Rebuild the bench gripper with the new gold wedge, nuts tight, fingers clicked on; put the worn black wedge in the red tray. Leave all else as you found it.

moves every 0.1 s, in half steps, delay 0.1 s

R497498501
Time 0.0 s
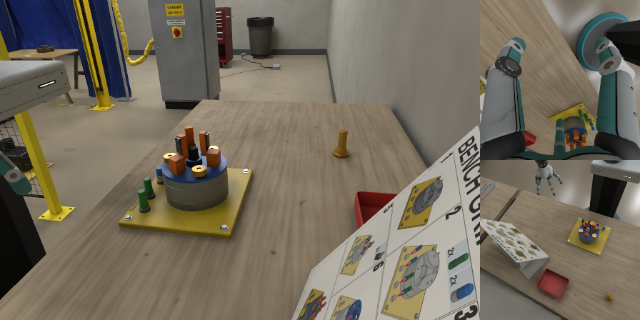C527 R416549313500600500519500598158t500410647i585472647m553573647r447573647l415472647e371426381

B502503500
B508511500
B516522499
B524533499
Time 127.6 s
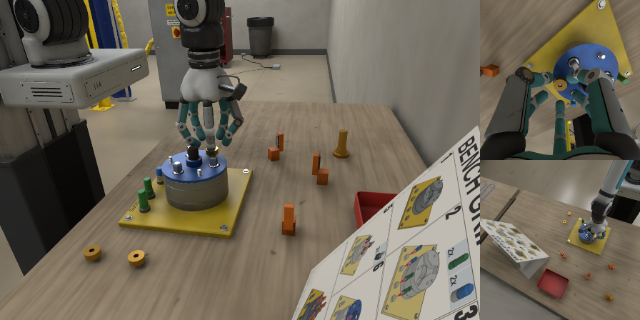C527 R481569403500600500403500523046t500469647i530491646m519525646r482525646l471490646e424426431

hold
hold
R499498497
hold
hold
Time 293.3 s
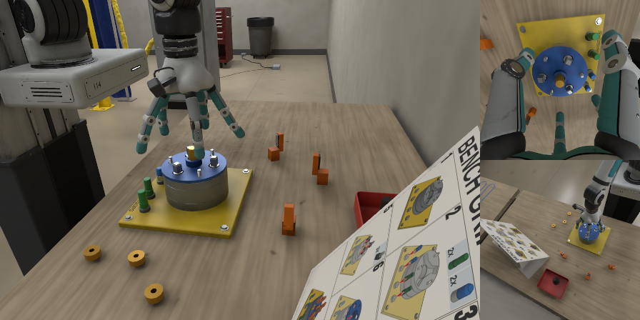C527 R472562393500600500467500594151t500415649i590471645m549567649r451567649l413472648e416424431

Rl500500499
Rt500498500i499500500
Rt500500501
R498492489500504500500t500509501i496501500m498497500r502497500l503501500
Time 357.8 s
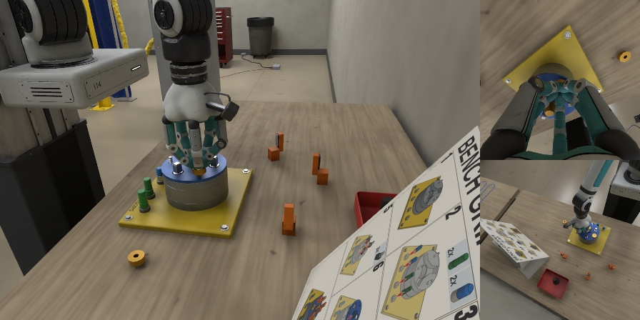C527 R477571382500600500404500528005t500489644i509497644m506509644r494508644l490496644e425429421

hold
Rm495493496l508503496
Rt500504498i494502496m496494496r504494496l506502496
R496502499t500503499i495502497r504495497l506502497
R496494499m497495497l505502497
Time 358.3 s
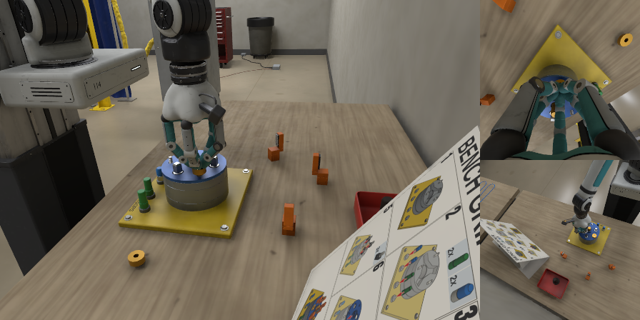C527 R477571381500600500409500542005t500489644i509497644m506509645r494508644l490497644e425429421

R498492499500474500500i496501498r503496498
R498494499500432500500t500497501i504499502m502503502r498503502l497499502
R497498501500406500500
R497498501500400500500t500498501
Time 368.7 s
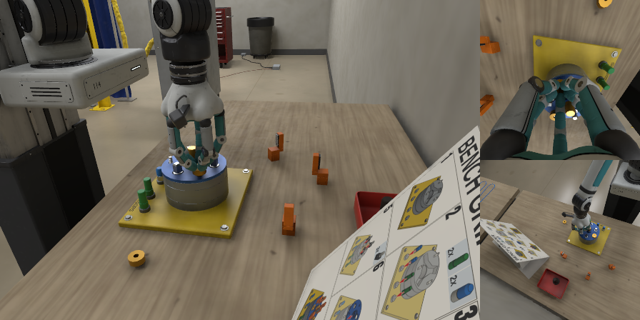C527 R477571381500600500463500593012t500486647i513496646m509512647r493511646l487497646e426429421

R497510501500602500500l499498500
R497510501500604500500r498500501l499498501
R499510502502604501500
R499510502502604501500i501501501l499498501
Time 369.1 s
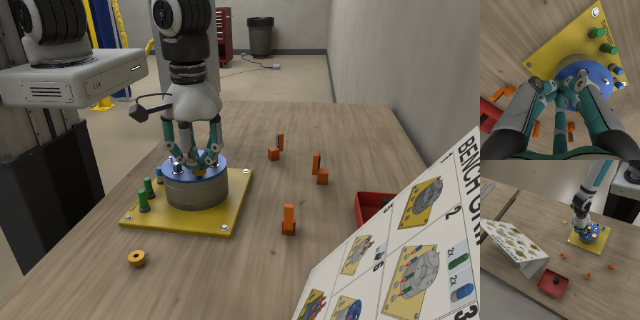C527 R476571381500600500529500596012t500486646i513495646m509512647r493511646l487496646e425429421

R498510499500604500500
R498510499500604500500
R500510500500604500500r497501501
R498510499500604500500
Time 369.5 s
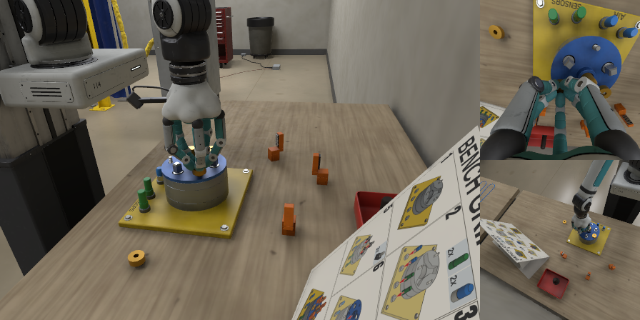C527 R476571381500600500592500539012t500486646i513495646m509512647r493511646l487496646e426429421

R498510499500602500500i501502501
R498510499500602500500
R498510499500604500500r497501502l498498502
R498510499500604500500
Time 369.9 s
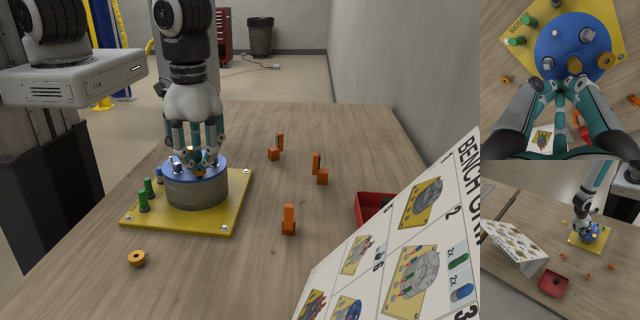C527 R477571382500600500593500463012t500486646i513495646m509512647r492511646l487496646e426429421

R498510499500604500500
R498510499500604500500i502502501r497502502
R498510499500604500500
R498510499500604500500
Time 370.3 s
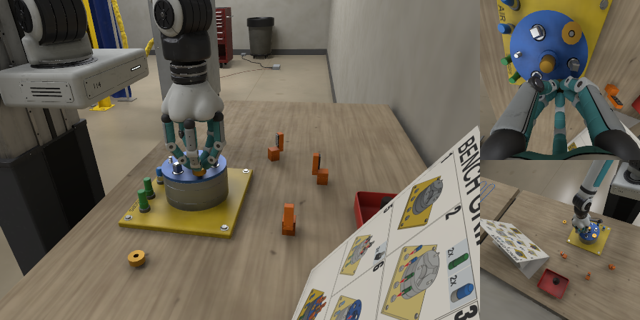C527 R477571381500600500548500412012t500486646i513495646m509512647r492510646l487495646e426429421

R496510499500602500500
R496510499500602500500l497499502
R496510499500604500500i502503501
R496510499500604500500r496503502
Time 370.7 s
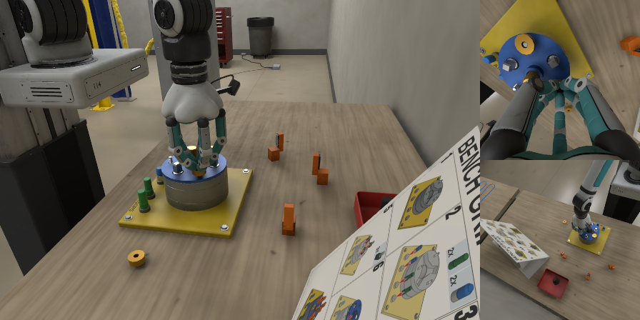C527 R477571381500600499473499404012t500486646i513495646m509512647r492510646l487495646e426429421

R496510500500604500500
R496510500500604500500i503503501
R496510500500604500500
R496510500500604500500r496503502
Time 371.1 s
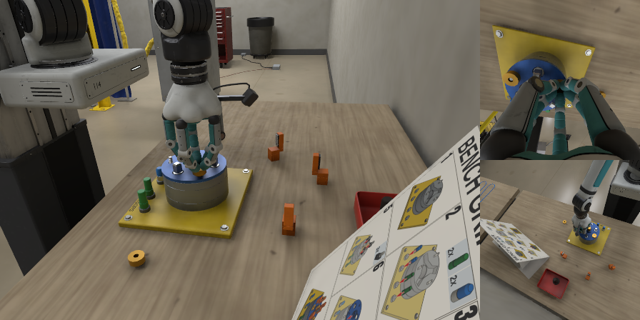C527 R477571381500600500413500451012t500486646i513496646m509512647r492511646l487496646e426429421

R496510500500604500500
R496510500500604500500i503501501l496498502
R496510500500596500500r496503502
R497510501500560500500
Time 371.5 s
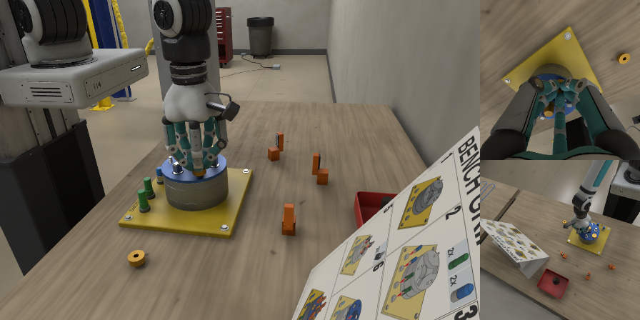C527 R477571381500600500403500525012t500486646i513497646m509512647r492511646l487496646e426429421

hold
Ri504500502
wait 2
R497504501i504499502
R497498501502496501500l495498502
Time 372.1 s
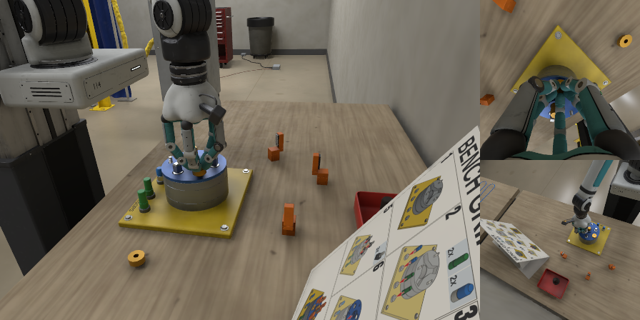C527 R477571381500600500409500541012t500486646i513497646m509512647r492511646l487496646e425429421

R497496501502460501500
R497498501500420500500i500499500r499502501l499500500
R497498501498402499500i498500499r502499499l502501499
R497498501500400500500r503498498l503501498
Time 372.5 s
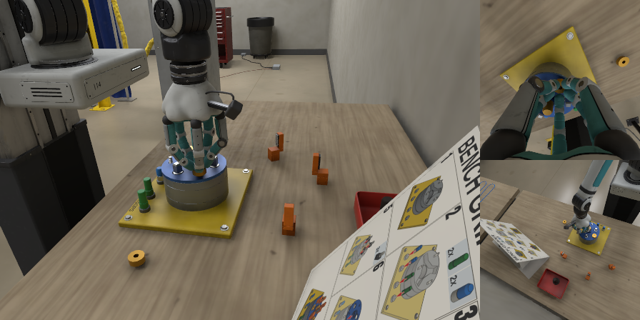C527 R477570381500600500400500491015t500486646i516496648m509512647r489514648l484495648e425429421

R498498499500400500500i498500499l503501499
R498500499500398500500
R498500499500398500500r501499500
R497498501500400500500
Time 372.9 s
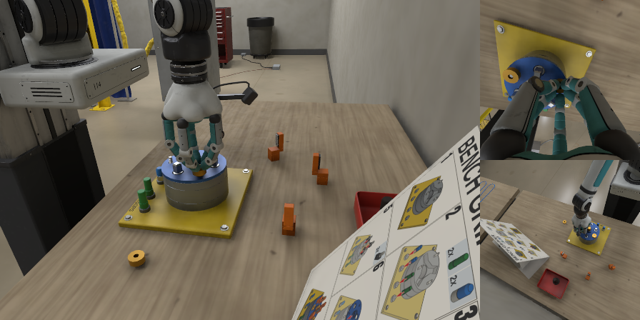C527 R477570381500600500436499423013t500486647i514496647m509512647r491512646l487496647e425429421

R497498501500400500500
R498500499502400501500
R498500499502400501500
R498498499501398498500
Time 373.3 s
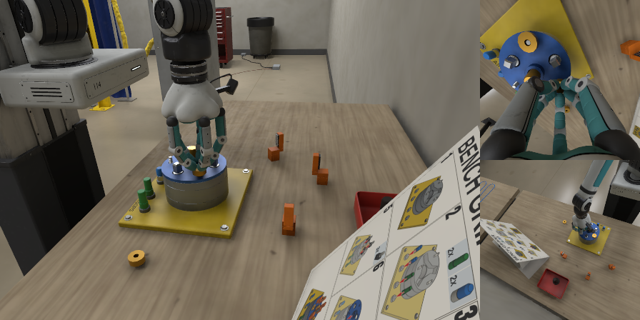C527 R477570381499600500507500400012t500486647i514496647m509512647r492511647l487496647e425429421

R498498499501398498500
R497498501500400500500
R497500501500400500500
R498500499500400500500
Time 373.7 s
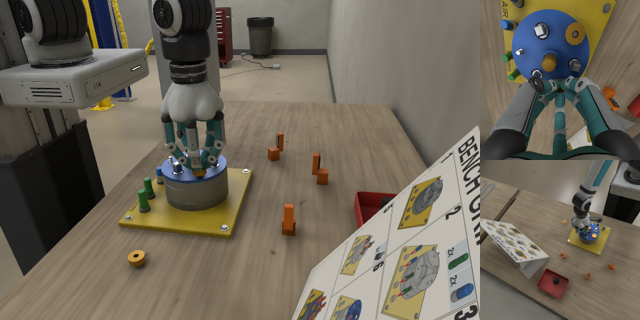C527 R477570381500600500569500427012t500486646i514496647m509512647r492511647l487496647e425429421

R498498499500400500500
R497498501500398500500
R497498501500398500500
R498498499500400500500
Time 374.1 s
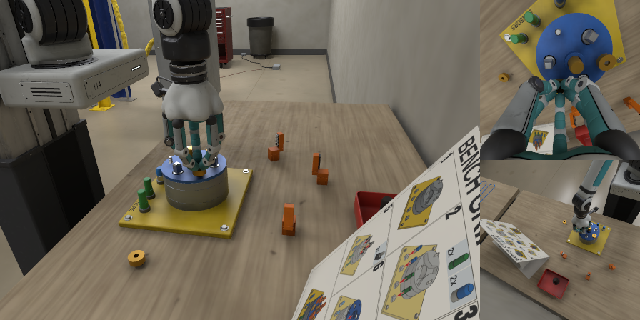C527 R477570381500600500600500507012t500486647i514496647m509512647r492511647l487496647e425429421

R498500499500400500500
R498500499500400500500
R498498499500398500500
R497498501500398500500
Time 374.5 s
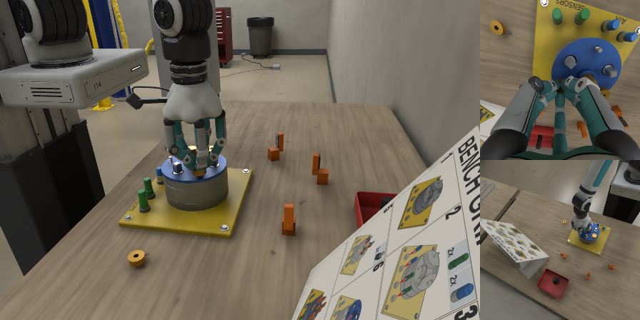C527 R477570381500600500573500568012t500486647i514496647m509512647r492511647l487496647e425429421

R497498501501400498500
R498498499501400498500
R498498499500400500500
R497500501500400500500
